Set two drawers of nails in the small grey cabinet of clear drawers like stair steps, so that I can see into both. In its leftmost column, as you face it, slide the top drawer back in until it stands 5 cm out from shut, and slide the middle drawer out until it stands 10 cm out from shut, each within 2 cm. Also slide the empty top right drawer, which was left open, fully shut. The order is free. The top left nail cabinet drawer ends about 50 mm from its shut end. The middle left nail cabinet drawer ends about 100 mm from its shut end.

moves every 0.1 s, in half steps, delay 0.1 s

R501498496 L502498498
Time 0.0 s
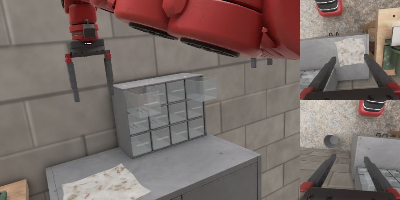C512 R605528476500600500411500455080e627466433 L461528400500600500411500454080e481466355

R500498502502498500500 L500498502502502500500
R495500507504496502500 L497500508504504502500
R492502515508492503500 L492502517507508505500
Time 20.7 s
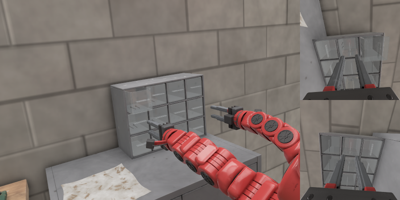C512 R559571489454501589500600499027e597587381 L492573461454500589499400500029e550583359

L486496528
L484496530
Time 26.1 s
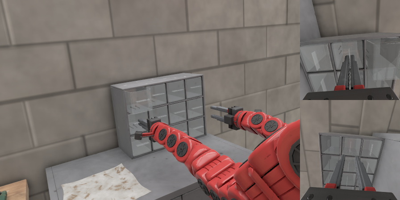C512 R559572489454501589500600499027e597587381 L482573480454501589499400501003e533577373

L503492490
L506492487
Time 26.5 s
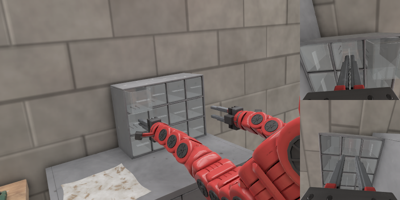C512 R559572490454501589500600499027e597587381 L483573480454501589499400501003e532578372

L509494477
L511494475
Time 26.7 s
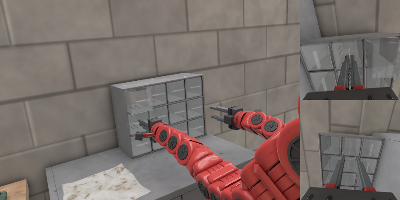C512 R559572490454501589500600499027e597587381 L483573479454501589499400501003e533579371

L511494475
L512494473
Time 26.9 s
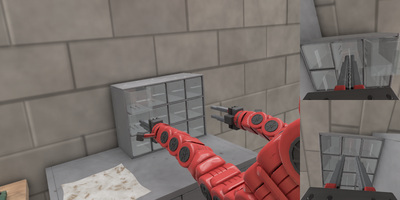C512 R559572489454501589500600499027e597587381 L484573477454501589499400501003e534580370

L512494473
L512494469
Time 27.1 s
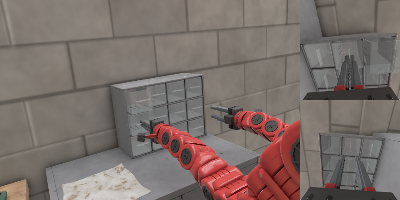C512 R559572489454501589500600499027e597587381 L485573475454501589499400501003e535581368

L514494468
L514496468
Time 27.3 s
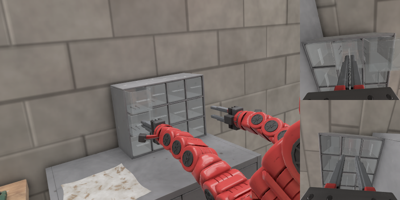C512 R559572490454501589500600499027e597587381 L486573474454501589499400501003e536582367

L514496468
L514496470
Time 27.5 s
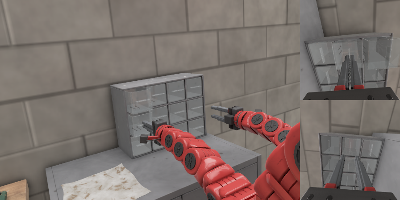C512 R559572489454501589500600499027e597587381 L487573471454501589499400501003e537584365

L514494470
L514494470
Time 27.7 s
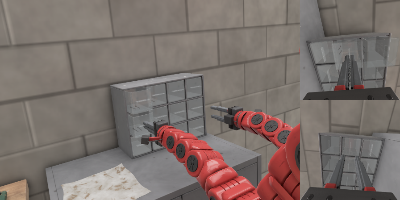C512 R559572489454501589500600499027e597587381 L488573469454501589499400501003e538585363

L514494470
L514494472
